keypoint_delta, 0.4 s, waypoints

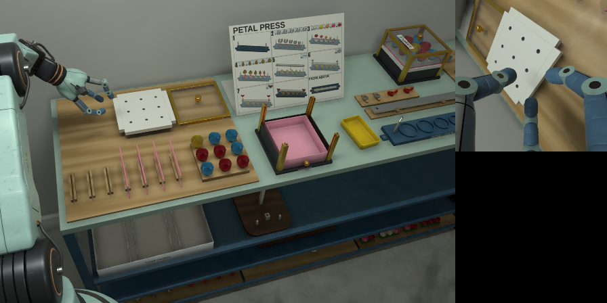R -312 895 956, 64 74 20, -71 67 -21, 40, tips 0 -28 146, 24 14 147, -25 14 147. Base. Camera 1030, 5 75 66, 100 -7 0

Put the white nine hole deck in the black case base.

R435635516537392515576431526t500500500i500500500m500500500 B500500500
